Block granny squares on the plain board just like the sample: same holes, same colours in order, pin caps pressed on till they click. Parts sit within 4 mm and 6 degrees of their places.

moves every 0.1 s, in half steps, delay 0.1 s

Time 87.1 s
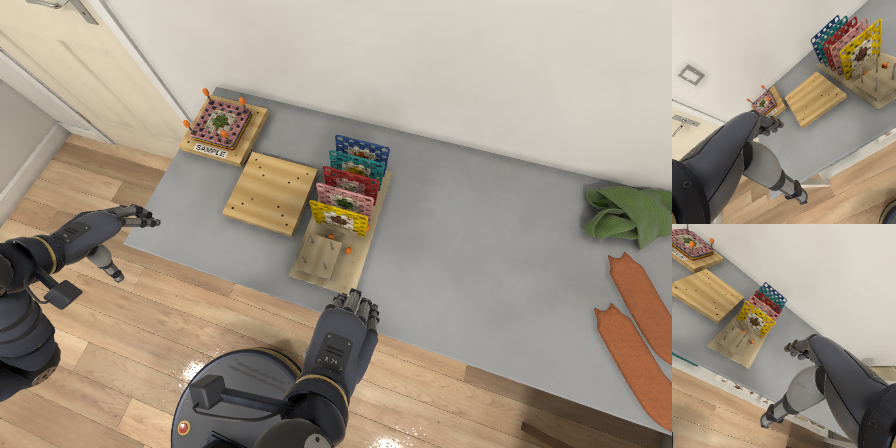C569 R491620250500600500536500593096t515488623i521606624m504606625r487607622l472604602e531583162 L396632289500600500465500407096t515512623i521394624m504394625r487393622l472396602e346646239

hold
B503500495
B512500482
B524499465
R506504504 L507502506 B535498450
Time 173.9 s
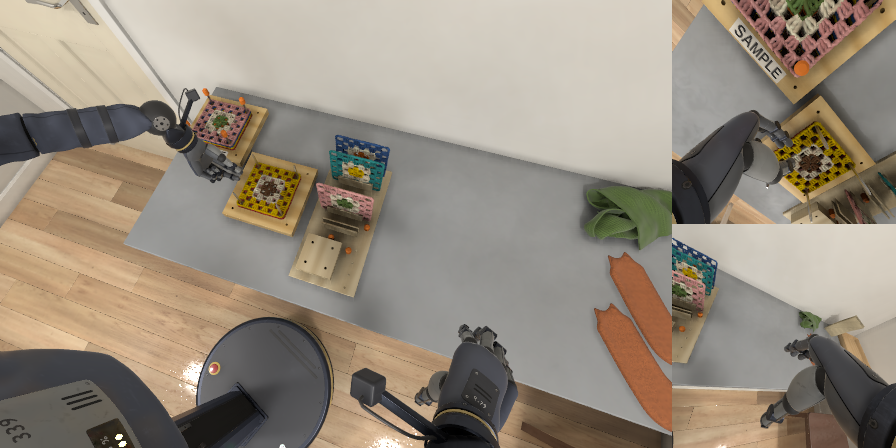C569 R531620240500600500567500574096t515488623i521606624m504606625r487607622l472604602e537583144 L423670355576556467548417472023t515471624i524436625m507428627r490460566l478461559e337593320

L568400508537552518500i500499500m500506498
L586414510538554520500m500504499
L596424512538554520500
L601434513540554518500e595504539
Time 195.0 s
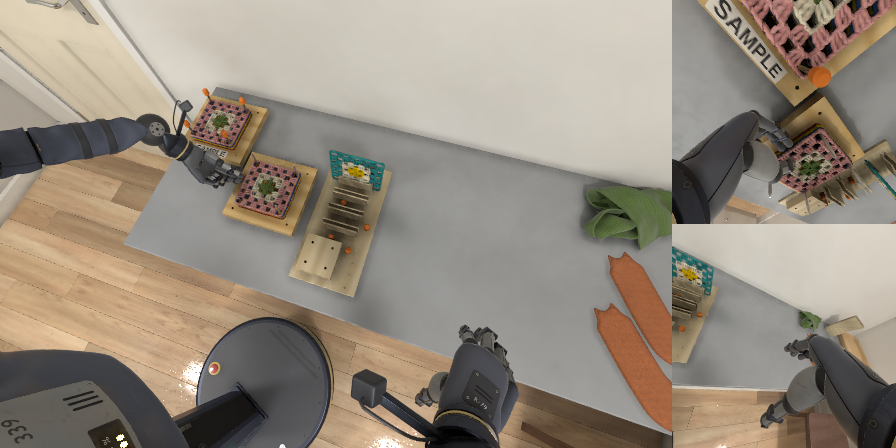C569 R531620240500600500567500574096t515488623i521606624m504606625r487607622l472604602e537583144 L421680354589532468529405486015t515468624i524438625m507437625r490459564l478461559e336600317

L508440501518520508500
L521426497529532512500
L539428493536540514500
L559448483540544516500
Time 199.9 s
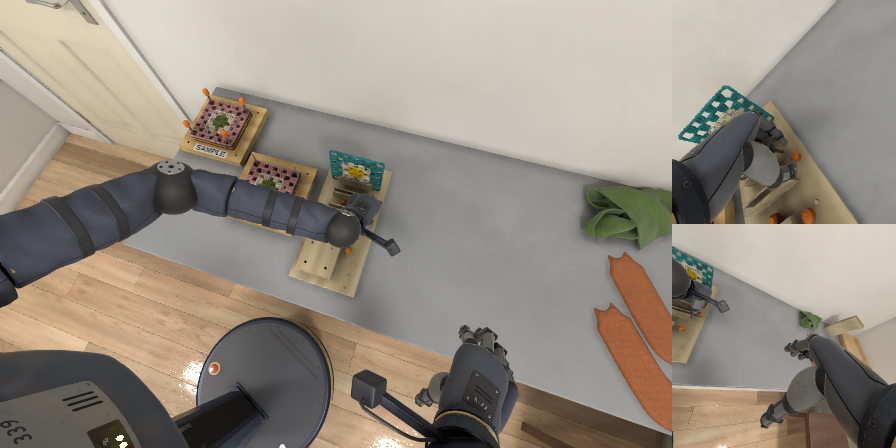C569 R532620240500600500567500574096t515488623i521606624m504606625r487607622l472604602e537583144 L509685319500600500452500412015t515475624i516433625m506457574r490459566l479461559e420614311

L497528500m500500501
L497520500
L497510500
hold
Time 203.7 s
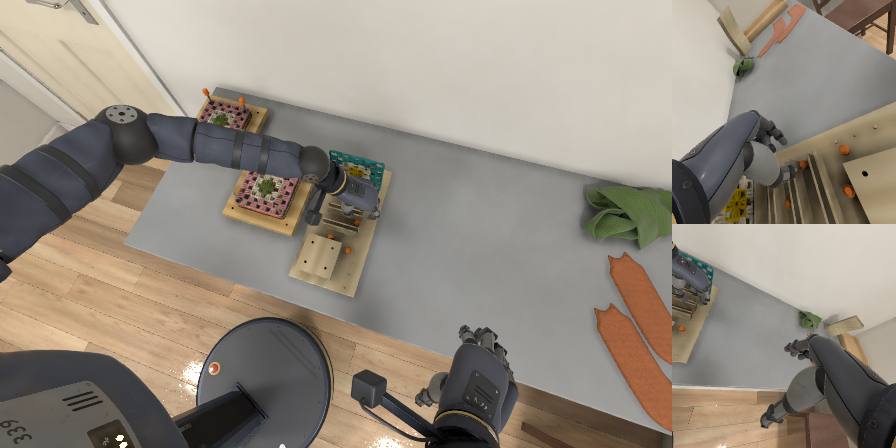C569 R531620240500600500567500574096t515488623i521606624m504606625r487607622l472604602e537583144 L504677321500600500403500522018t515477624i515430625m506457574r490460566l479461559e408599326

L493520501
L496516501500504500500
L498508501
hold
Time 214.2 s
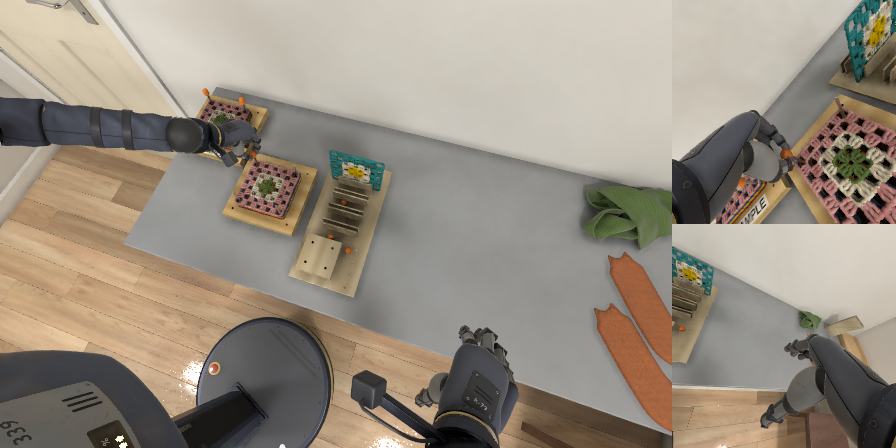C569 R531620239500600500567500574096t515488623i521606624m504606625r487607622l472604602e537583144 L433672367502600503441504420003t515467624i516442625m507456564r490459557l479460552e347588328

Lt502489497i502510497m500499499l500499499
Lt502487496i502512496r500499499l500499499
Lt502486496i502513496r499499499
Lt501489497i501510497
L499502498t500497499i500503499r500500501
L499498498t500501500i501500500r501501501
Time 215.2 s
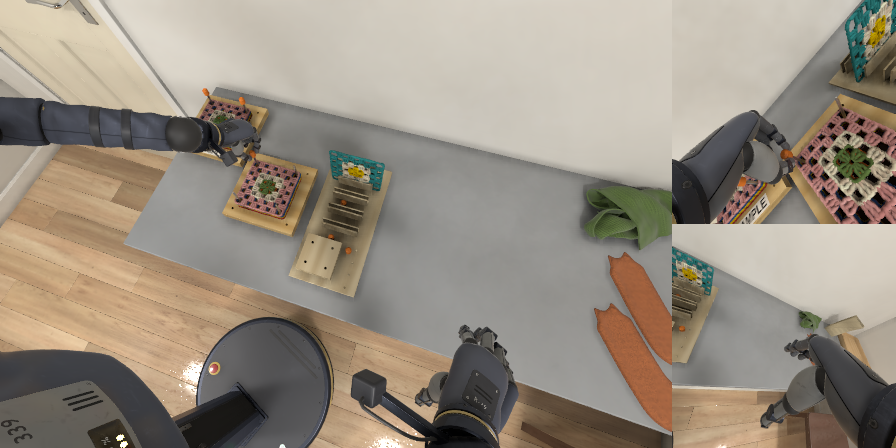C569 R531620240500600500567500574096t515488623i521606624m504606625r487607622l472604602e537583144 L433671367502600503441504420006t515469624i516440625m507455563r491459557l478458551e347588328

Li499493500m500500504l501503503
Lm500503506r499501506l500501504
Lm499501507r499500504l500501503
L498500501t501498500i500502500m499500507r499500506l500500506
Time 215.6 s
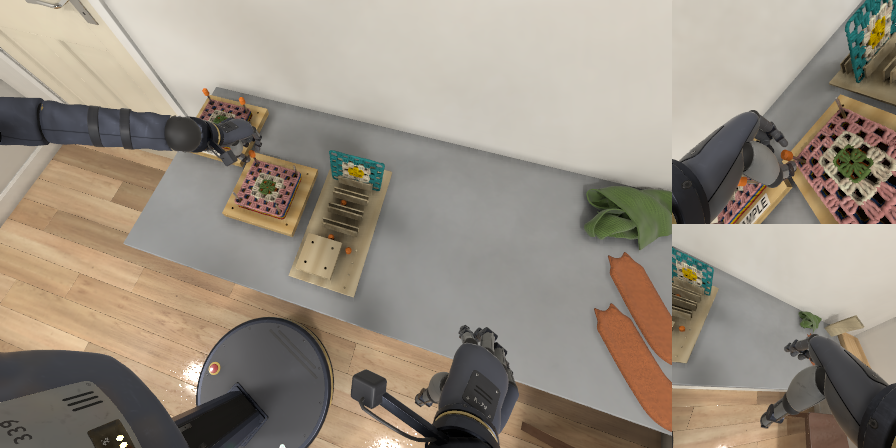C569 R531620240500600500567500574096t515488623i521606624m504606625r487607622l472604602e537583144 L433671367502600503441504420014t514474624i515433625m507456567r491460560l479461554e347587328

L497498503t501493499i501507498m499499504r500499503l500500504
L494498502t500496501i500505500m500499503r500500503l500500504
Li500504500
Lt500498501
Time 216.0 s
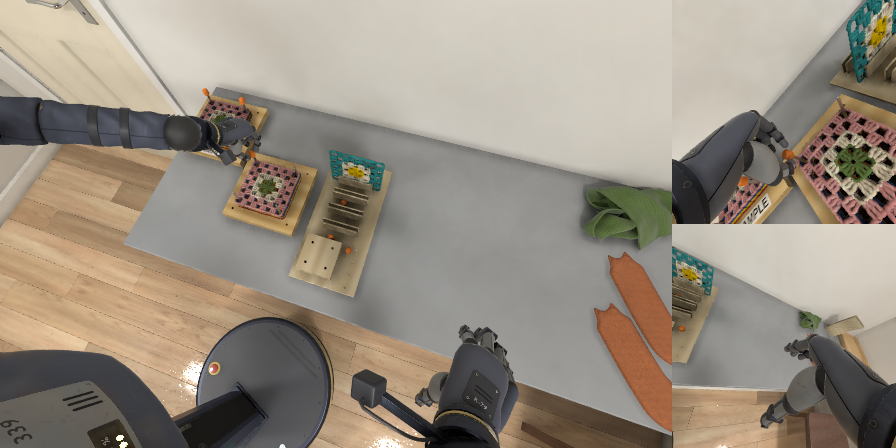C569 R531620240500600500567500574096t515488623i521606624m504606625r487607622l472604602e537583144 L432671367502600503441504420008t515470624i516437624m506457573r490460565l478461559e347587328

Lt500496500i500504500
Lt500494499i500504500
Lt500495500i500504500
Lt500497499i500502499
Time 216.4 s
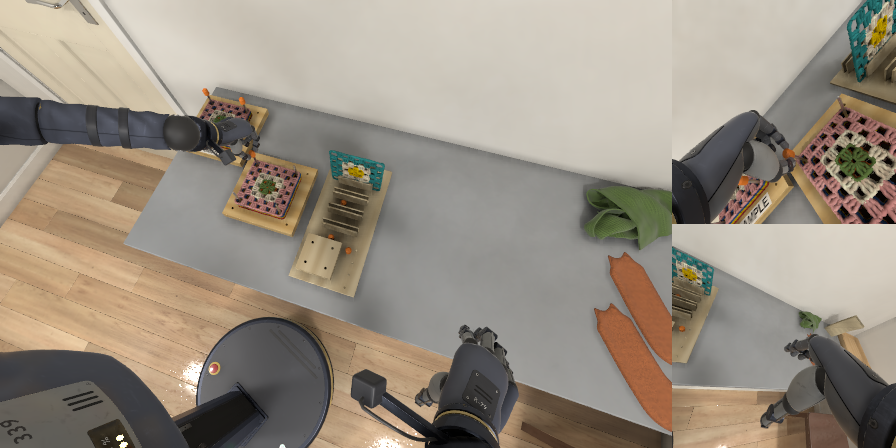C569 R531620240500600500567500574096t515488623i521606624m504606625r487607622l472604602e537583144 L432671367502600503441504420005t515467625i515439625m506456574r490460566l478461560e346587327

Lt501491497i502509497m500500498r500499498l501500498
Lt502485494i503515494m500500497r500500497
L503502500t502483494i503516494l501499497
L504504499i502516494m500500497r500500497l501500497
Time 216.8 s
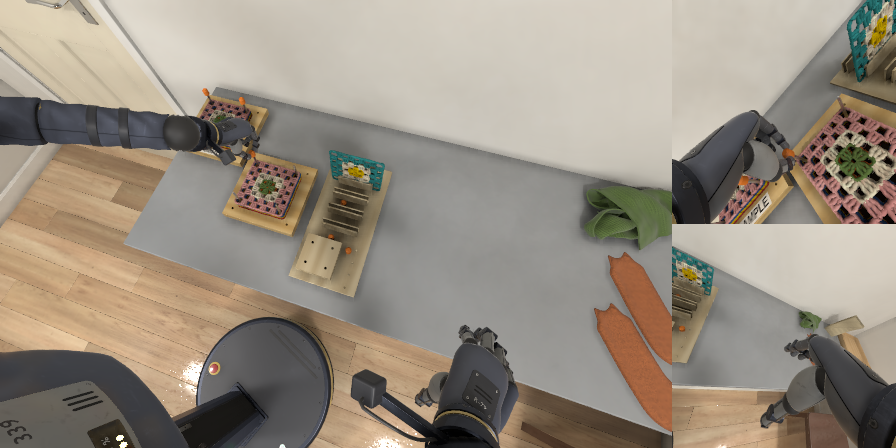C569 R531620240500600500567500574096t515488623i521606624m504606625r487607622l472604602e537583144 L432671367502600503441504420002t515465624i516440625m506456572r490460564l479461558e347587328

L504506499t501489497i501511497m500500497r500500497
L503508497t500494498i500506498m500500497l500500498
L502508499t501492498i501508498m500500497r500500497l500500498
Lt502491497i502510497m500500497l500500498
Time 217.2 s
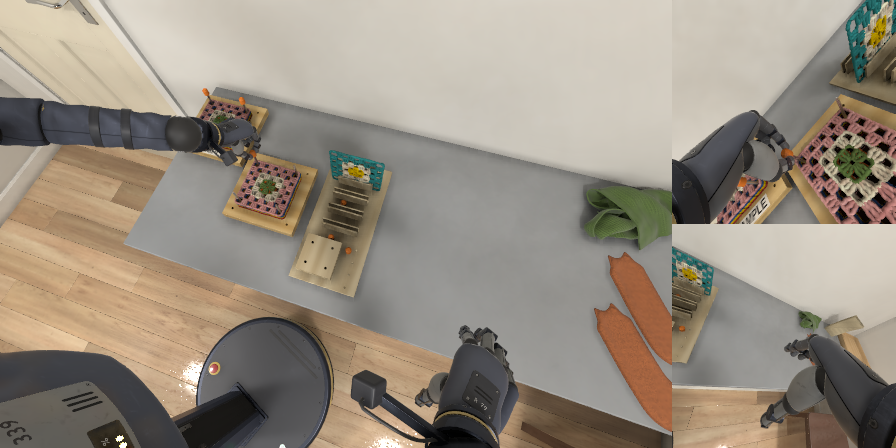C569 R531620239500600500567500574096t515488623i521606624m504606625r487607622l472604602e537583144 L433671367502600503441504420002t515465624i516440625m506456569r490460561l479461555e347588328

Lt502489497i502511496m500500497r500499497l500499498
Lt502487496i502513495m500500497l500499498
Lt502485496i502514495m500500497r500499498
Lt502484495i502514495r500499498l500499498
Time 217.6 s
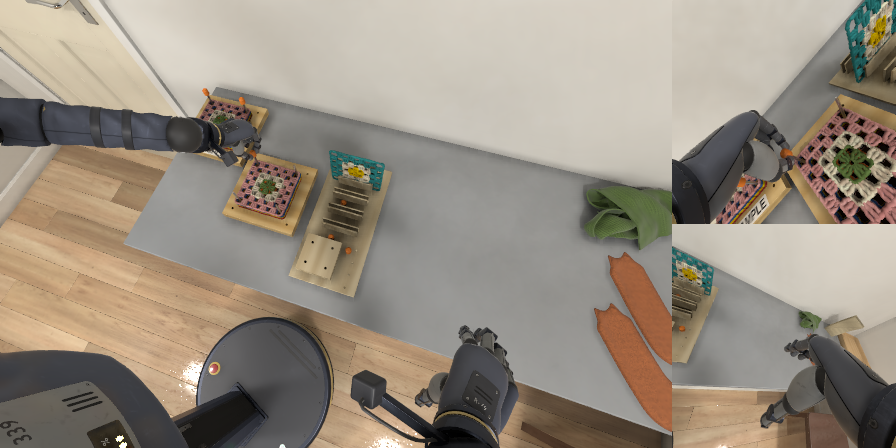C569 R531620239500600500567500574096t515488623i521606624m504606625r487607622l472604602e537583144 L433672367502600503441504420001t515465624i516441625m507456565r490459558l479460552e347588328

Lt502487496i502511496m500499498
L497502500t502492497i501508497r499499499l500499499
L497498500t501495499i501505499r500499500
L497496500t500499500i500501500m500501501r500500501l500500501
L499494498t500501500i500499500l500501501
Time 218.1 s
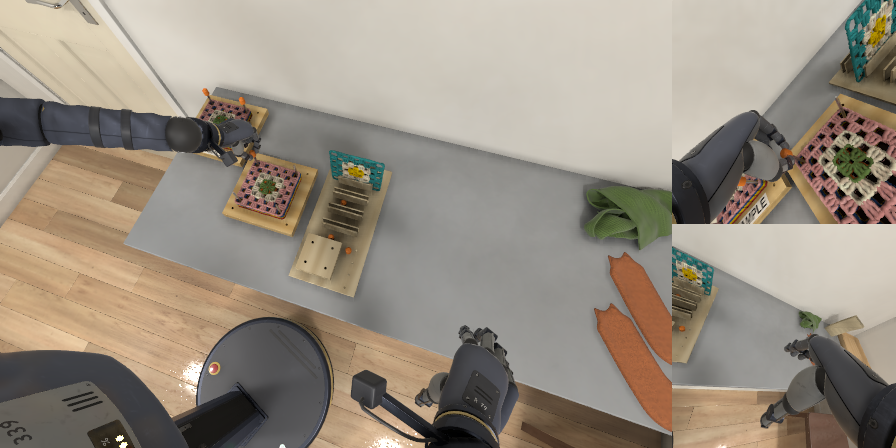C569 R531620240500600500567500574096t515488623i521606624m504606625r487607622l472604602e537583144 L433671367502600503441504420002t515465624i516440625m507455563r490458556l478459551e347588328

Lt500502500i500498500
L500498500t500503500i500497500
Lt500507500i500494500m500500502r500501501l501500501
Lt500507500i499494500m500499504r500502503
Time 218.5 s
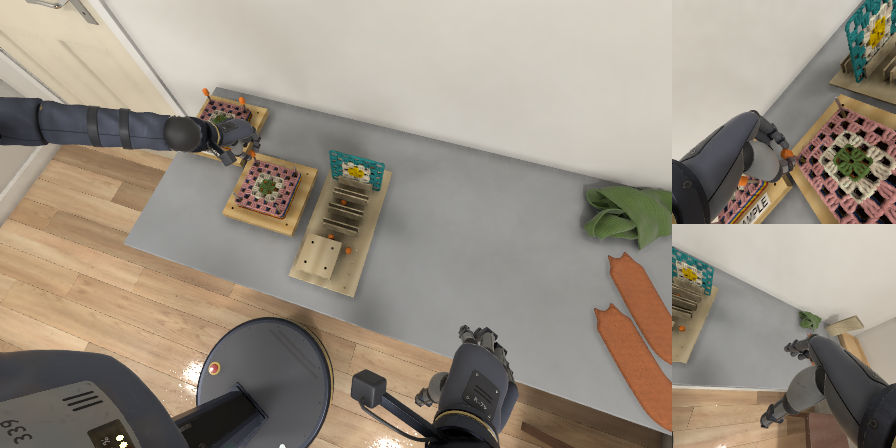C569 R531620240500600500567500574096t515488623i521606624m504606625r487607622l472604602e537583144 L432671366502600503441504420005t515467624i516438625m507456564r490459557l478460552e347587328

Lm500500504r500501506l501501505
Lt500501500i499501500m500503505
L503480497t500498500m500502505r500500503l500501503
L509456492t500498500i500502500r500500502l500500502
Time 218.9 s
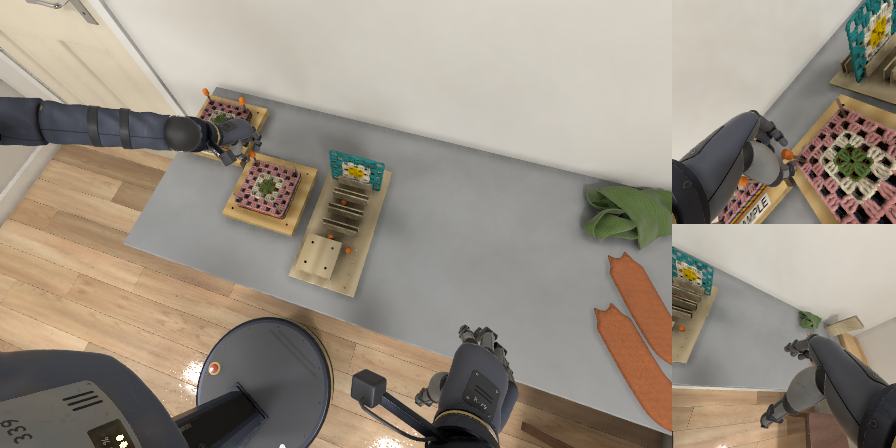C569 R531620240500600500567500574096t515488623i521606624m504606625r487607622l472604602e537583144 L432671367502600503441504420014t515474624i515432625m507457569r490460562l479461556e347587328

L533454468498502501500r500500502l500500502
L564474434498504501500m500499502
L588492413498504501500r500500502l500500502e560520520
L596502409498504501500e574526521
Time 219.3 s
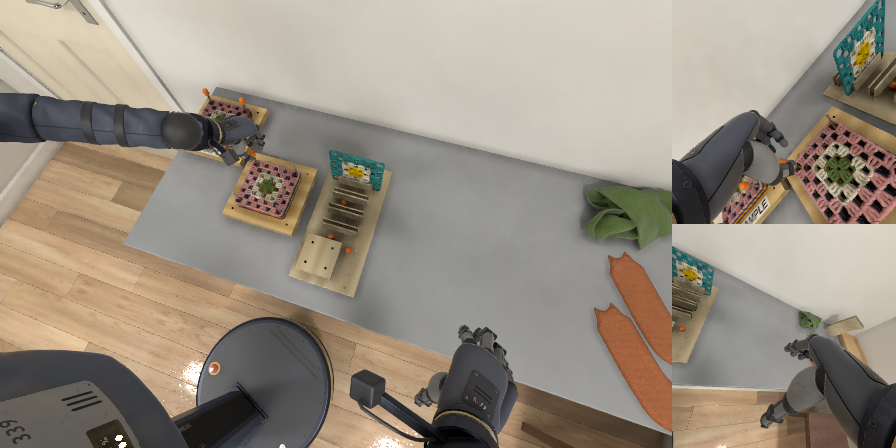C569 R531620240500600500567500574096t515488623i521606624m504606625r487607622l472604602e537583144 L440663359502600503439503420011t515472624i515434625m507458572r490460565l479461558e349587329

L596502409498504501500m499499501e584532517
L596502406498504501500e590536512
L596500403500506500500e599534507
L593502400500506500500
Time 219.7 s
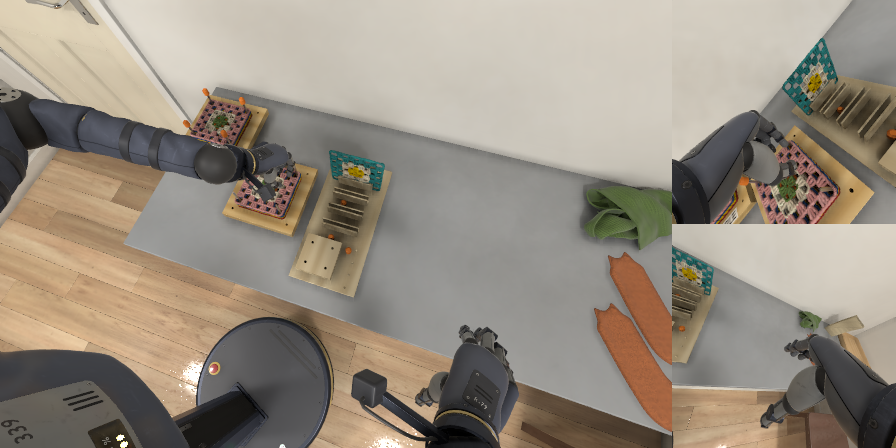C569 R532620240500600500567500574096t515488623i521606624m504606625r487607622l472604602e537583144 L460663339501600502437502422012t515472624i515434625m506457574r490460566l478461560e366593332

L593502403498504501500
L593502409498504501500e610530484
L594500410498504501500e612524477
L593502412498504501500e612524467
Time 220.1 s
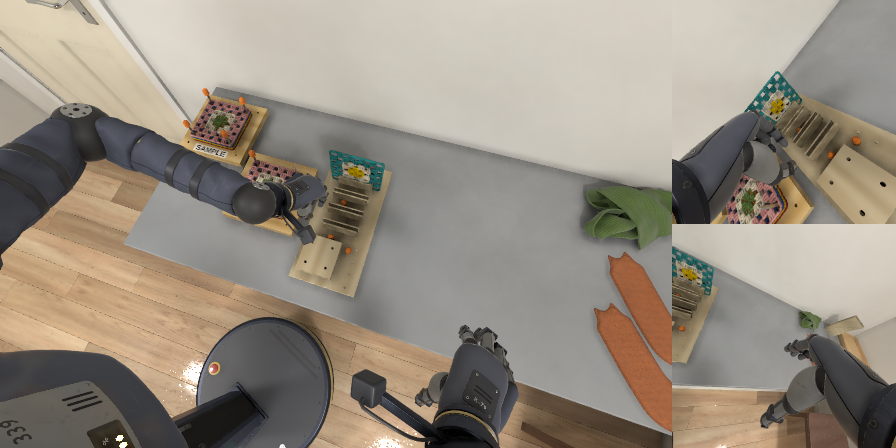C569 R532620240500600500567500574096t515488623i521606624m504606625r487607622l472604602e537583144 L482664316500600501434501425012t515472624i515434625m506457574r490460566l478461560e395602329

L576522426500504500500e589528462
L552548450e559530464
L526562475500502500500
L508560493
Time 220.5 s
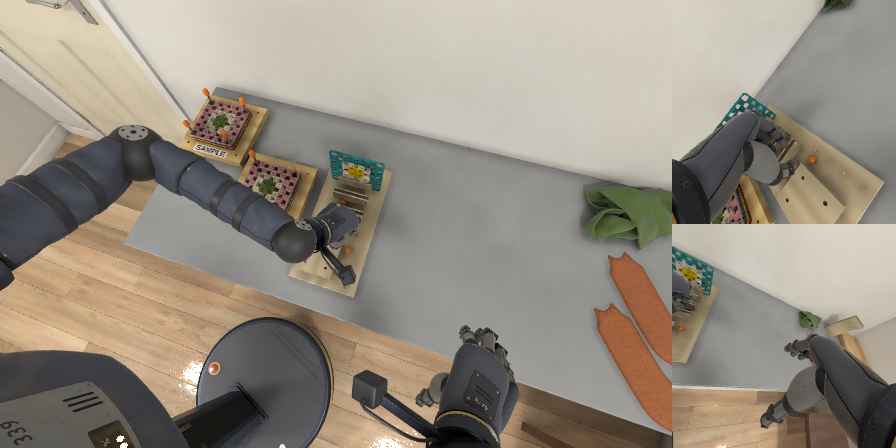C569 R532620239500600500567500574096t515488623i521606624m504606625r487607622l472604602e537583144 L496669303500600501433500426012t515472624i515434625m506457574r490460566l478461560e408606322

L498548501
L497534503
L498518501
L500506500
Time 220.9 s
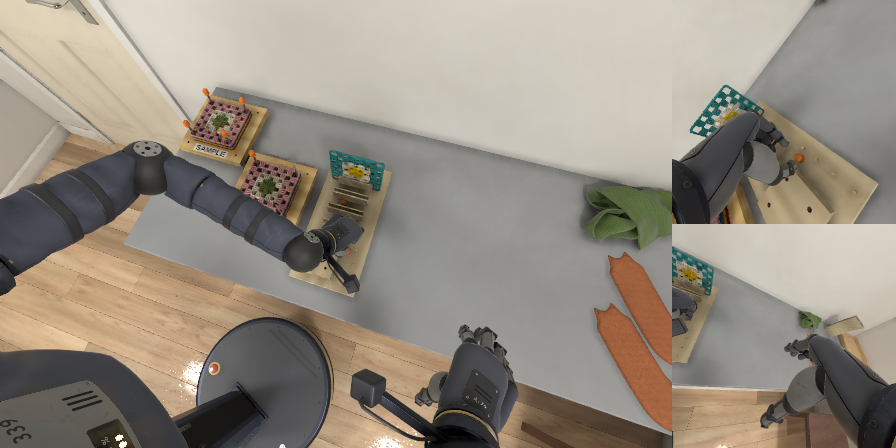C569 R531620240500600500567500574096t515488623i521606624m504606625r487607622l472604602e537583144 L497680302500600500432500427012t515472624i515434625m506457574r490460566l478461560e409612319

hold
hold
L498518504
L497536508
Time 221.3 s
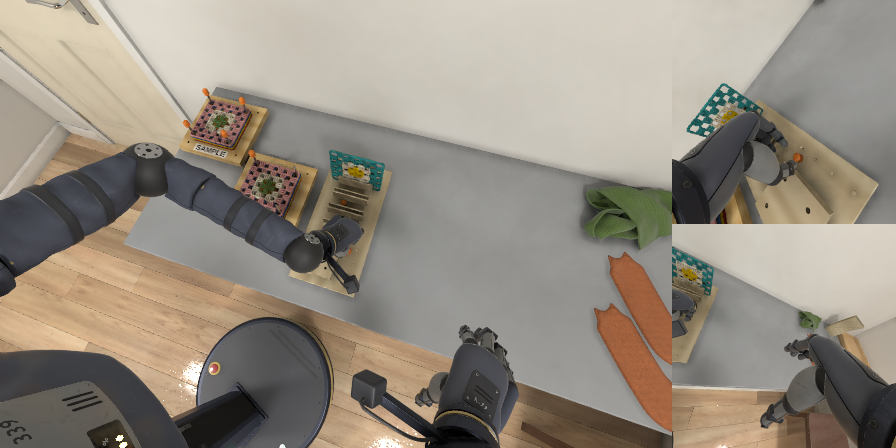C569 R531620240500600500567500574096t515488623i521606624m504606625r487607622l472604602e537583144 L497680302500600500432500427012t515472624i515434625m506457574r490460566l478461560e409612319

L498542507
L501536504e503510492
L501530502
L501522502
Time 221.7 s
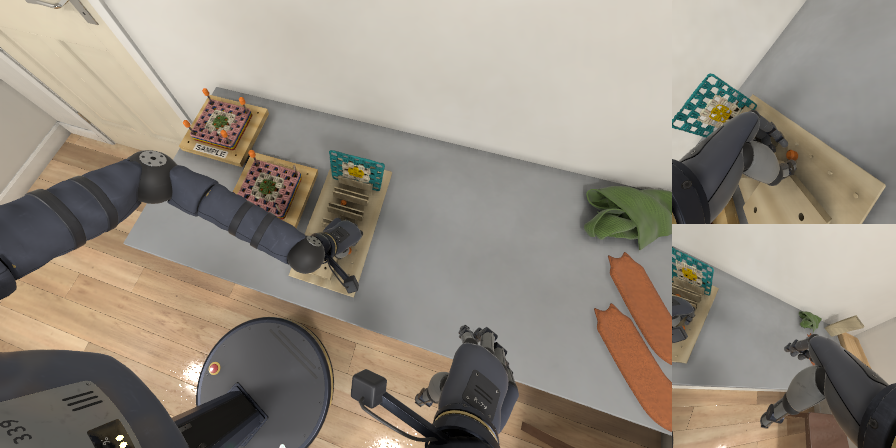C569 R531620240500600500567500574096t515488623i521606624m504606625r487607622l472604602e537583144 L497689303500600500432500427012t515472624i515434625m506457574r490460566l478461560e409615317

L498512501
hold
hold
L498500501
L497498503t500496500i500504500
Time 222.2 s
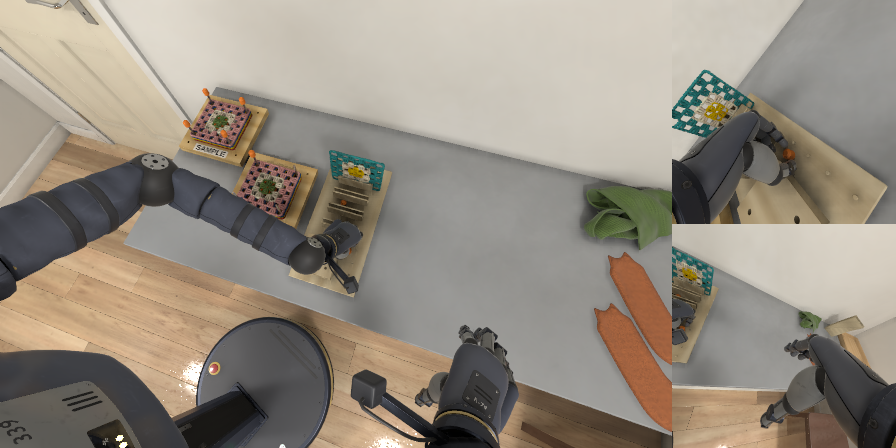C569 R531620240500600500567500574096t515488623i521606624m504606625r487607622l472604602e537583144 L497691303500600500432500427012t515472624i515434625m506457574r490460566l478461560e409616316

Lt500495500
Li500505500
Lt500496500i500505500
Lt500496500i501505500
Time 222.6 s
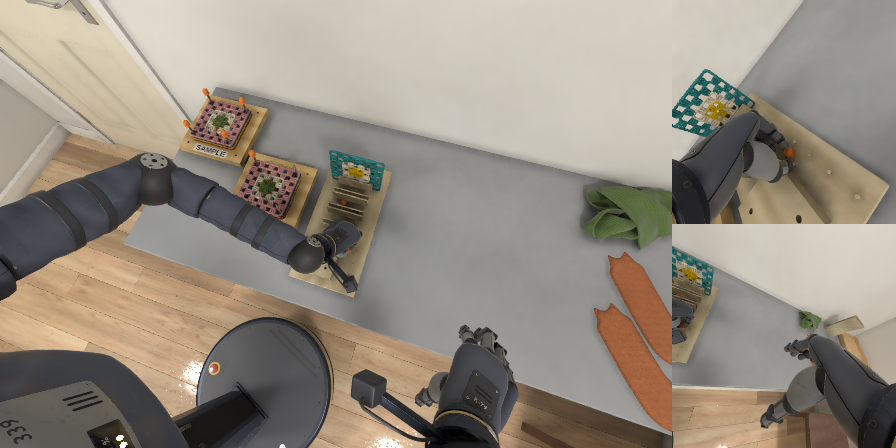C569 R531620240500600500567500574096t515488623i521606624m504606625r487607622l472604602e537583144 L496691304500600500432500427005t515468624i515438625m506457574r490460566l478461560e409616316

Lt500496500i501505500
Lt500496499i500504499
L500496497t501490496i501510496m500500498r500499498l501500498
L502474499t502484494i503516493m501500497r500500497
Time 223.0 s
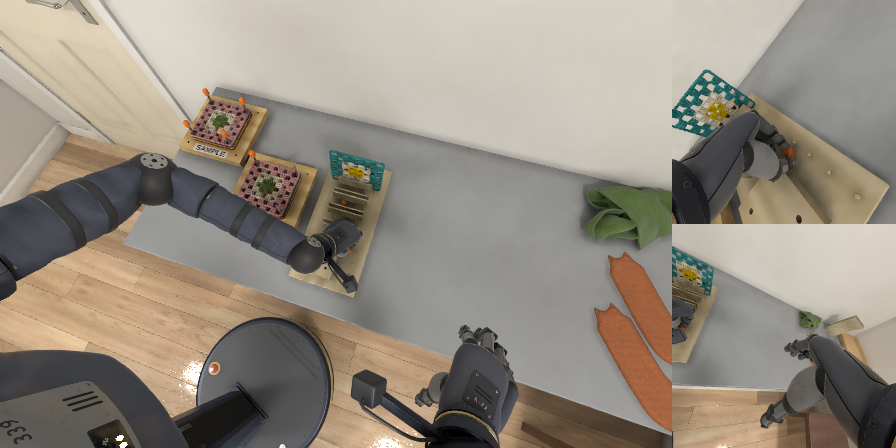C569 R531620240500600500567500574096t515488623i521606624m504606625r487607622l472604602e537583144 L496690304500600500432500427003t515466625i516441626m506456574r490460566l479461559e409616316

L504444502t502483494l501500497
L501414502i503516494m500500497r500500497e498460528
L494394505m500500497r500500497l500500497e493448535
L475398532500498500500t501492497i501507497m500500497e469448540
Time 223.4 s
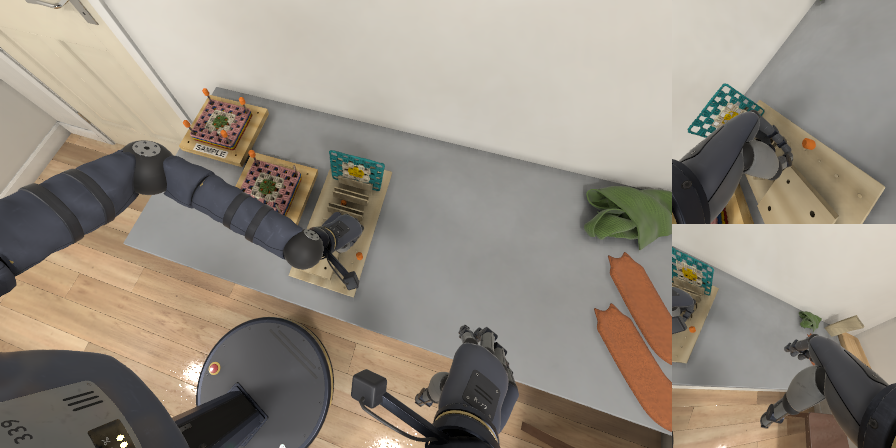C569 R532620240500600500567500574096t515488623i521606624m504606625r487607622l472604602e537583144 L497674304500600501432501426000t516459622i518449623m506456570r491460562l479461556e408608322

L456420562500496500500t501491497i501509497m500500497r500500497l500500498e445452543
L439450585500494500500t499502502i498496503m500500505r499500505l500500504e423460540
L431472597502494499500i498497503e413466534
L428484600502494499500t500500502i499499502m500500506e410472525
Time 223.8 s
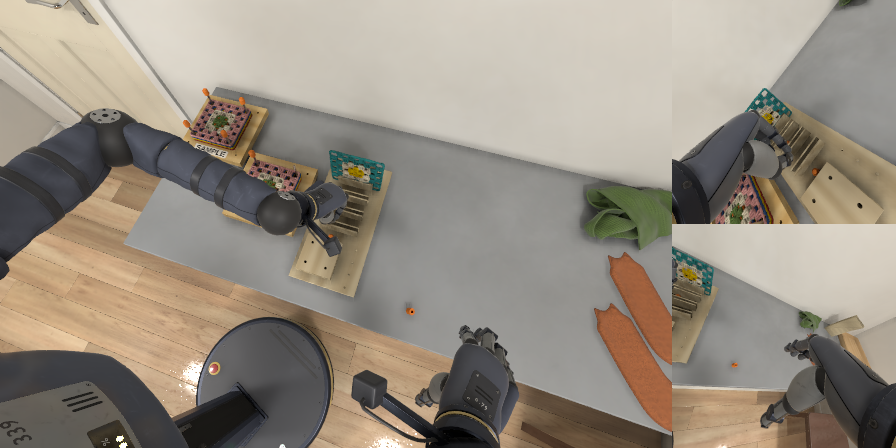C569 R532620240500600500567500574096t515488623i521606624m504606625r487607622l472604602e537583144 L487662318501600501435501424000t515460623i517447625m506457570r490460563l479461557e398601328

L429486599502494499500t500497501i500504500l500500502e415472518
L432488599500494500500t500498500e418470513
L435488599502494499500t501492497i502510497m500500499r500500499l500500499e427470508
L441488591t502485494i503516494m500500497r500500497l501500497
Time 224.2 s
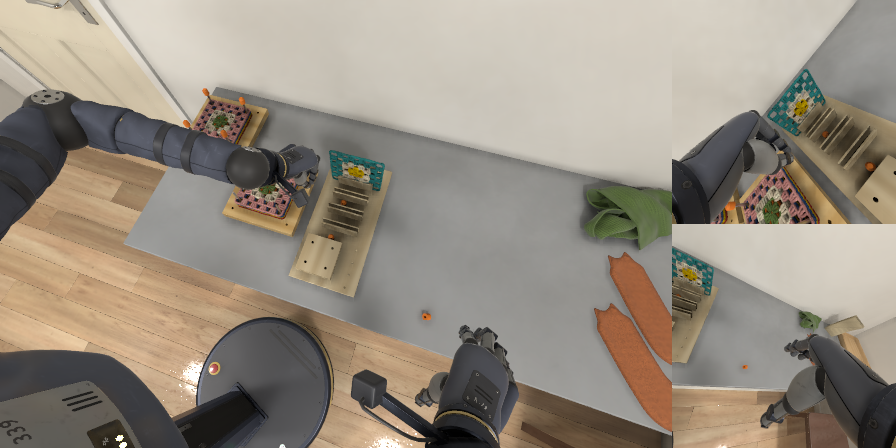C569 R532620240500600500567500574096t515488623i521606624m504606625r487607622l472604602e537583144 L471659342502600502438503421000t515460625i516448626m506456574r490460566l478461560e376593333

L449490579502496499500t502481493i503519492
L460504558t502482493m500500497r500500497l501499497
L470520539i502518492m500500497r500500497l501500498
L481524524m500500497l500500498
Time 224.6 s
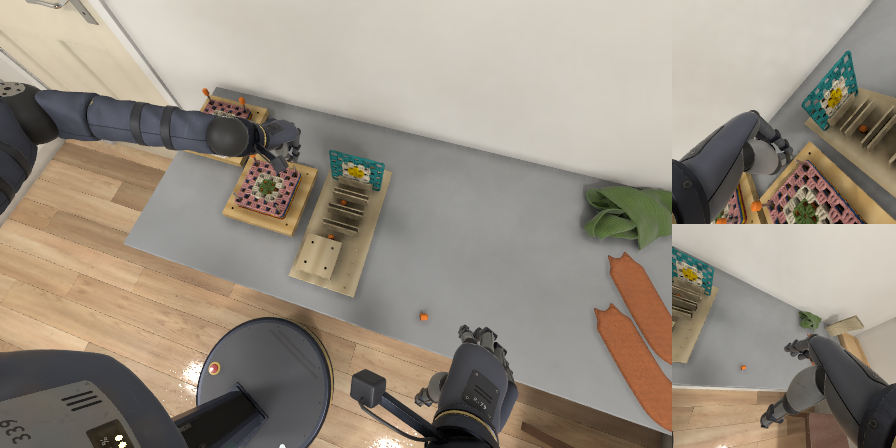C569 R531620240500600500567500574096t515488623i521606624m504606625r487607622l472604602e537583144 L462659355502600503440503420000t515457624i519449626m506456570r490460562l479460556e367591333

L489518515m500500497r500500497l500500498
L495510507m500500497l500500498
Lm500500497r500499497l500499498
Lm500500497l500499498
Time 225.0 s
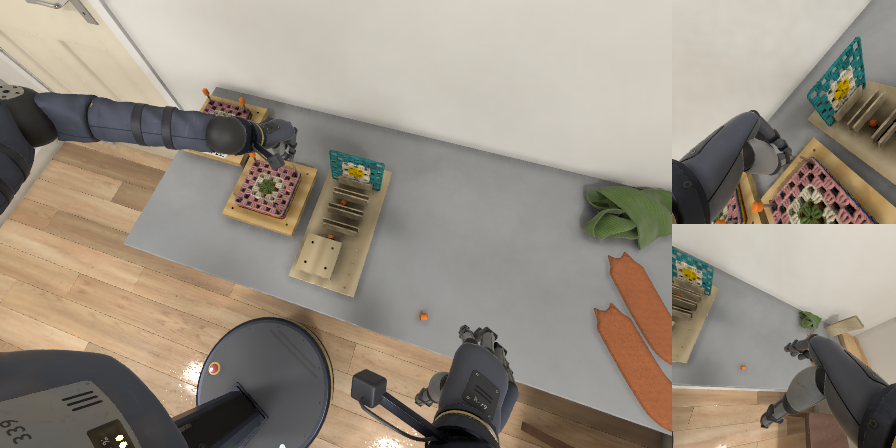C569 R531620240500600500567500574096t515488623i521606624m504606625r487607622l472604602e537583144 L460662358502600503440504420000t514458624i517449626m506456567r490460559l479460554e367592333

Lm500500497r500499498l500499498
Lm500499498r500499498l500499498
R500504500 L500498500m500499498
R500512500e500512500 Lr500499499l500499499e500502503
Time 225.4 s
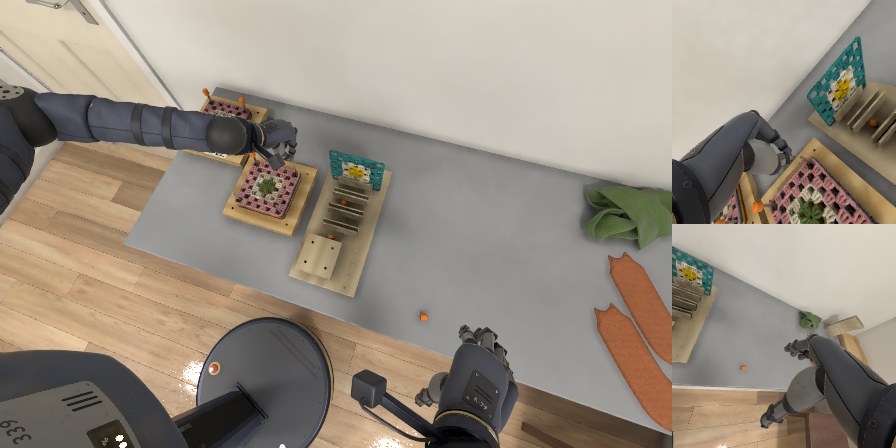C569 R531620240500600500567500574096t515488623i521606624m504606625r487607622l472604602e537583144 L460662358502600503440504420000t514458624i517449626m507456564r490459557l478459551e367592333

R500520500e500522500 Lr500498499e498508504
R500526500e500530500 Le495514504
R500530500e500532500 Le494518502
R500536500e500536500 Le494522502
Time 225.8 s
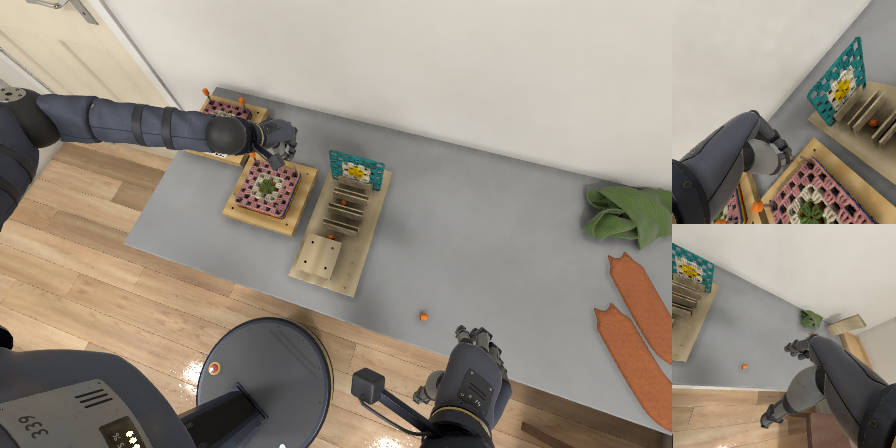C569 R532625240500600500567500574096t515488623i521606624m504606625r487607622l472604602e537587144 L460662358502600503440504420000t514458624i517449625m507455563r490457556l478458551e366593333

R500538500e500538500 Le495522504
R500538500e500540500 Le495524504
R500536500e500540500 Le497524503
R500534500e500536500 Le497522503
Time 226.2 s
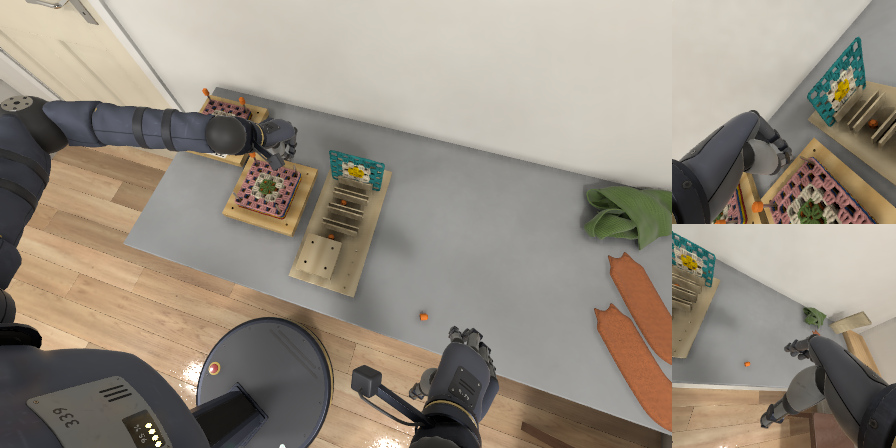C569 R532634240500600500567500574096t515488623i521606624m504606625r487607622l472604602e537597144 L460662358502600503440504420000t514458624i517449626m507455563r490457556l478458551e365600334

R499530498e500530500 Le498518501
R499524498e500524500 Le498516501
R500518500e500518500 L500500500
R500510500 L500502500
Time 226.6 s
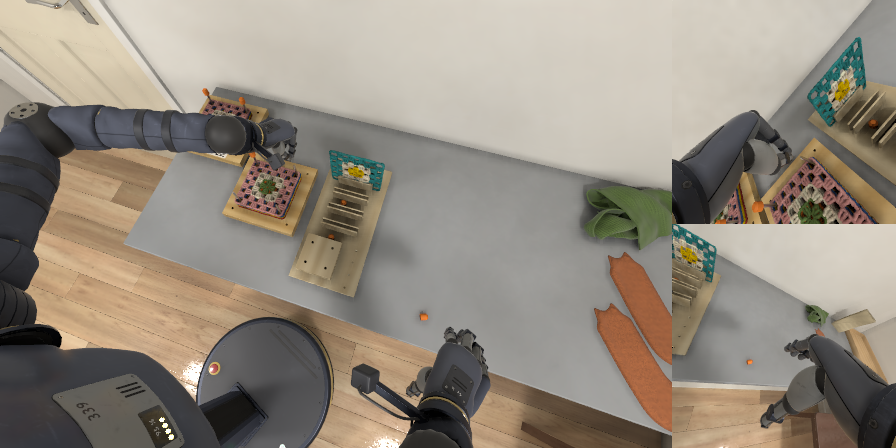C569 R531639240500600500567500574096t515488623i521606624m504606625r487607622l472604602e537603144 L460662358502600503440504420000t514458624i517449625m507455563r490457556l478458551e364603334

hold
hold
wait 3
Ri499500500m500492500r500498500
Ri497500500m500470494r500475500l501490505
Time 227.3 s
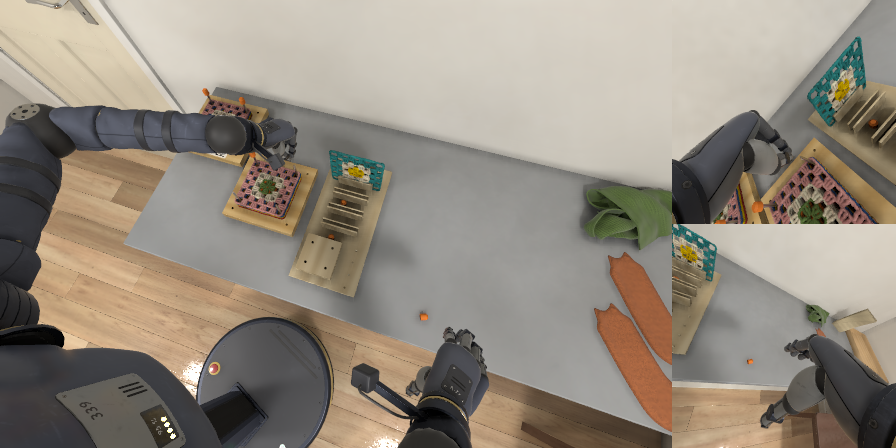C569 R531640240500600500567500574096t515488623i521606624m504606625r487607622l472604602e537603144 L461662358502600503440504420000t514458624i517449625m507455563r490457556l478458551e364603334

Ri495500500m501447474r501445484l504460505
Ri495500500m502448453r502440459l507437484
Rm502468456r502460446l506447458
Rr501486460l503474456
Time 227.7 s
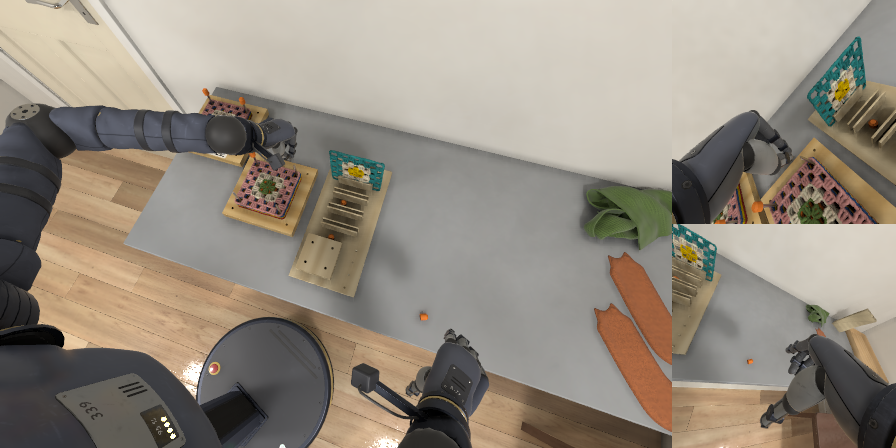C569 R531640240500600500567500574077t515488623i517605624m505554601r488554607l476565607e537603144 L461662358502600503440504420000t514458624i517449625m507455563r490457556l478458551e364603334

Rr501498482l501496471
hold
hold
Rr500500499l500500498
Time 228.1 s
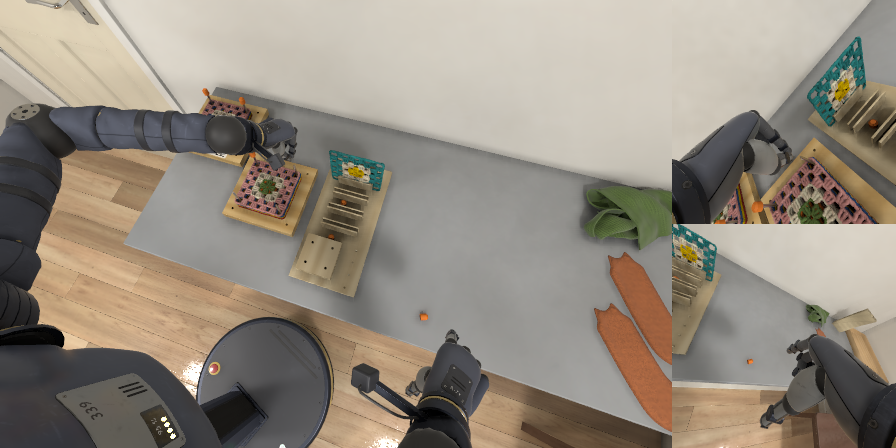C569 R532640240500600500567500574072t515488623i515605624m506544575r490540567l479539562e537603144 L461662358502600503440504420000t514458624i517449625m507455563r490457556l478458551e364603334

R503502503501498502500t500504501i500491502
R512514516503488513500t500512502i500483502
R525528529508478525500t500512501i500484501
R537538539512470532500t500513500i500488500
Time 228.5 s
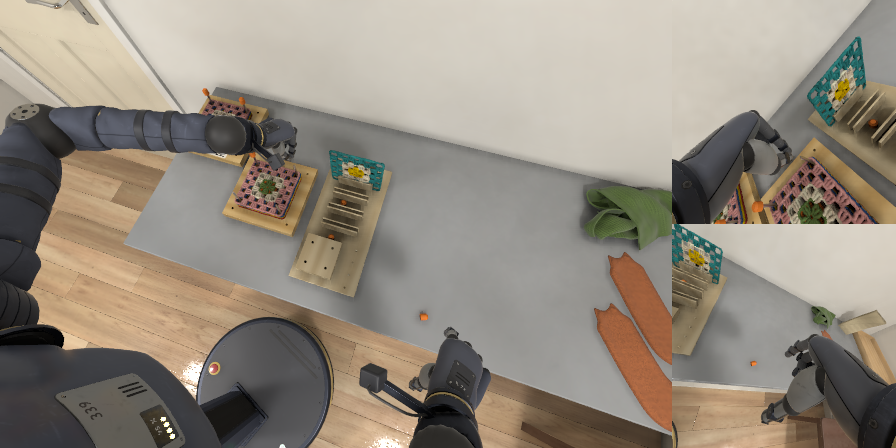C569 R533642242494600501562503578058t515495625i515593626m506543575r490540566l478539560e537603143 L460662358502600503440504420000t514458624i517449625m507455563r490457556l478458551e364603334

R542542545514466538500t500510500i500490500
R543544547516464539500t500512500i500488500
R542548548516464539500t500513500i500488500
R541558547516464539500t500511500i500489500
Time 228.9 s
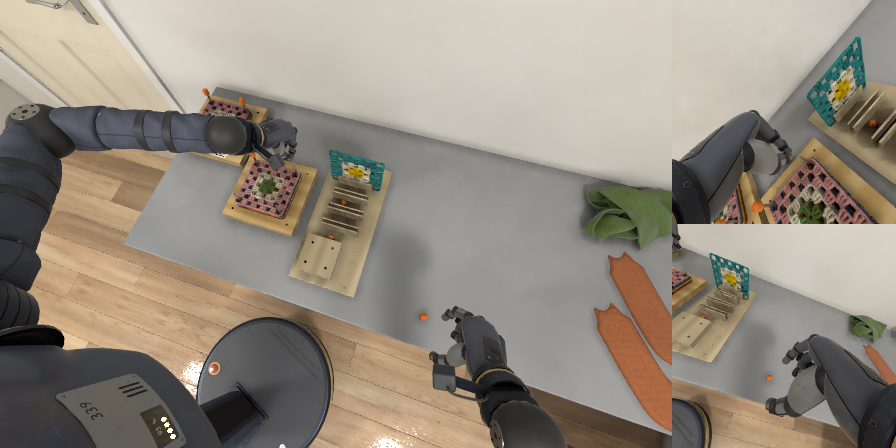C569 R540651251466594506539509592037t515509625i515579626m506543575r490540566l478539560e537607145 L461662358502600503440504420000t514458624i517449626m507455563r490457556l478458551e364603334

R538568544516466537500t500510500i500495500
R532578533515470532500t500505500i500499500
R525584523511474528500t500509498i501488497m500500498r500500499l501501499
R519586513508478522500t500501500i500498500m500500499r500501500l501500500
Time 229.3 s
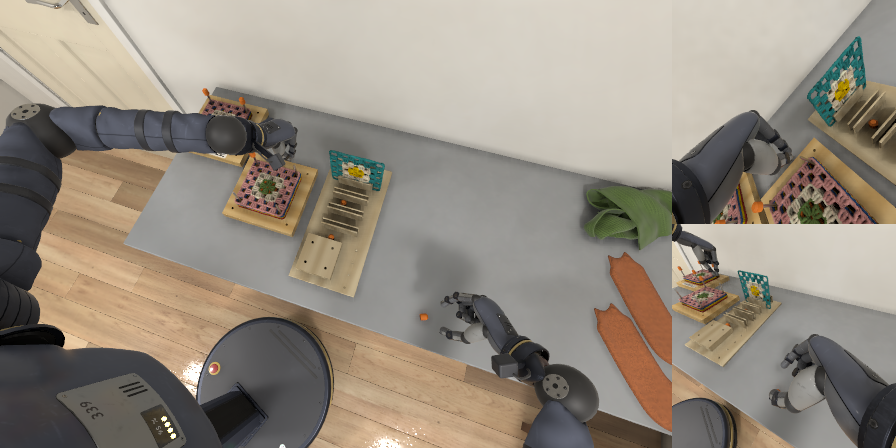C569 R547665260441581504514505599023t515520625i515572626m506543575r490540566l478539560e538621161 L461662358502600503440504420000t514458624i517449625m507455563r490457556l478458551e364603334

R511586506506484516500t500506499i500493499
R507576502505488512500t501519495i502484495m500500498r500501498l500500498
R506562500505490509500t500501500i500503500m500500501r500500501l500501500
R506544500502492506500r500499501l500501500
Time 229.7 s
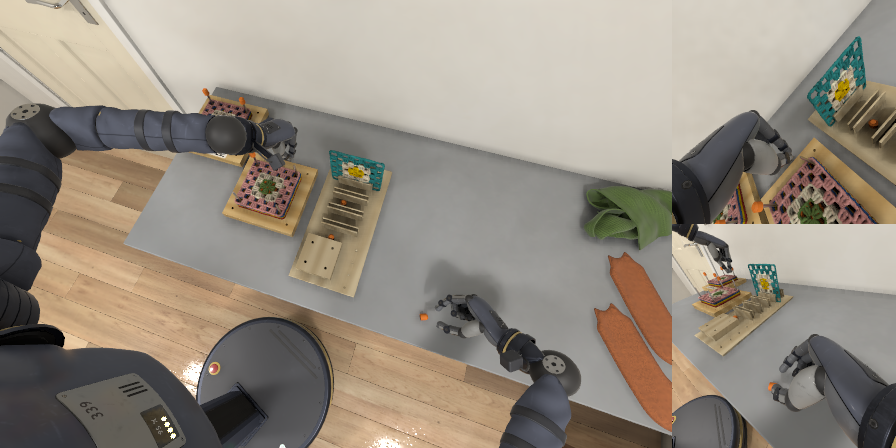C569 R549683261430572500501501600001t516534622i517557622m506543572r490541565l479539558e534632179 L461662358502600503440504420000t514458624i517449625m507455563r490457556l478458551e364603334

R504528502501496504500i498513503l500500501
R503514500
hold
hold
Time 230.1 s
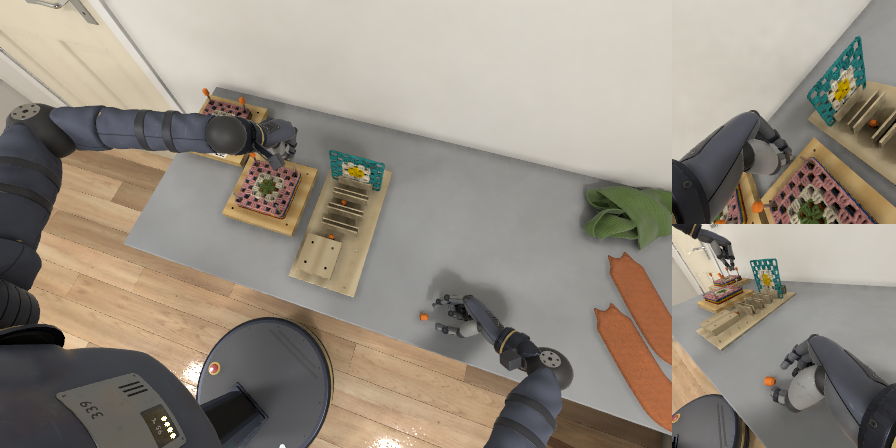C569 R549687261429570499499500600018t515524624i515570625m506543574r490540566l479539559e534633184 L461662358502600503440504420000t514458624i517449626m507455563r490457556l478458551e364603334

hold
R490508501t500504500i500497500
R480518501t500503500i500498500r500501499
R475522498t501507499i501493499m500500497r500500497l500500498
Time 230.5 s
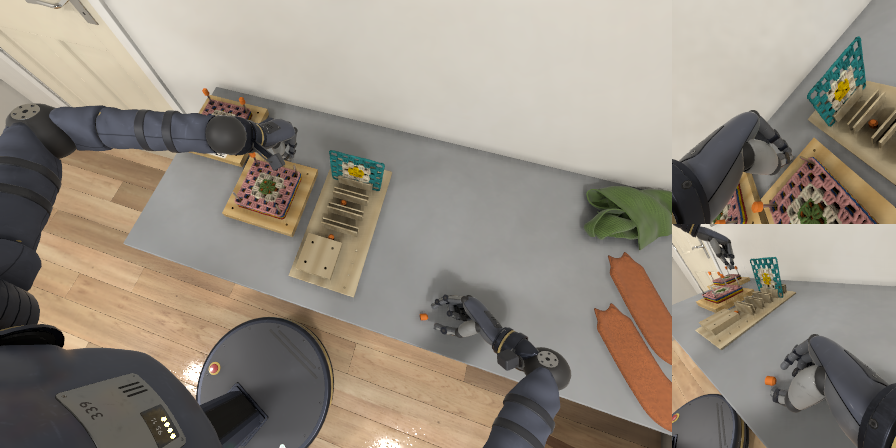C569 R548689261429571499499500600016t515525624i515569625m506543574r490540566l479539559e533634183 L461662358502600503440504420000t514458624i517449625m507455563r490457556l478458551e364603334

R476520497t500499500i499500500m500501500r500501500l501500500
R480518499t500503499i500496499m500500499r500500499
R484516500t499499501i499500501m500500502r500500501l500500501
Rt500502500i501498500m500500501
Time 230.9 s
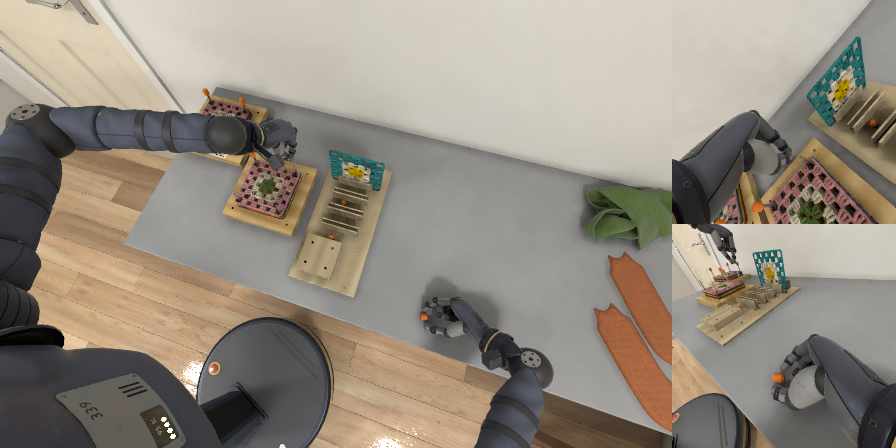C569 R544693261429571499499500600012t515528623i515566625m506544573r490540565l479539559e532636181 L461662358502600503440504420000t514458624i517449625m507455563r490457556l478458551e364603334

Rt500506499i501494499m500500498r500500498l500500498
Rt500509498i501491498m500500497r500500497
Rm500500497l501501497
Rt500506499m500500497r500500497l501501497
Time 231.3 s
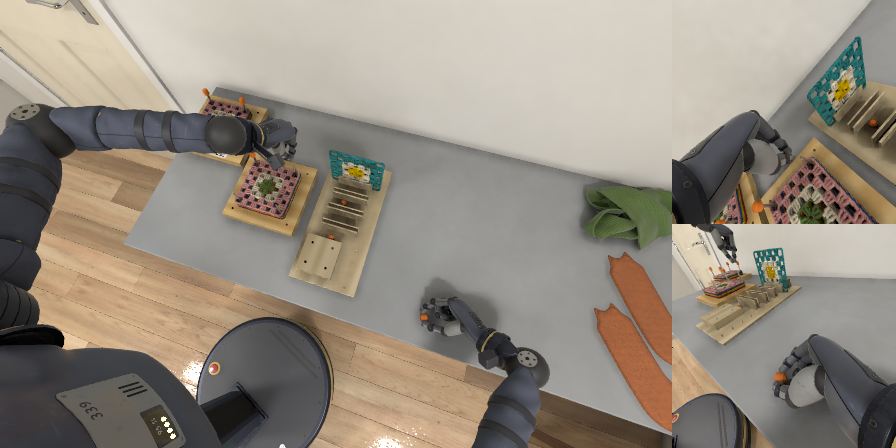C569 R543693261429571499499500600004t516533623i516560624m507543571r490540563l479539557e531637180 L461662358502600503440504420000t514458624i517449625m507455563r490457556l478458551e364603334

Rt500503500i500498500m500500497r500500497
Rt499500500i500499500m500500497l500500498
Ri500499500m500500497r500501498l500500498
Rt499502500i500498500l500500499
